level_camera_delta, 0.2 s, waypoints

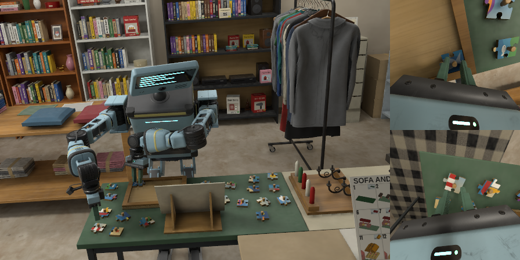R -472 893 1311, 0 100 1, -36 -1 93, 26. L -350 921 1639, -9 98 -16, -88 0 47, 26. Base. Camera 962, -2 38 93, 100 6 0

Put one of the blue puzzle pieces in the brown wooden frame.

R500500500500500500500 L508476499500499500500 B500500500
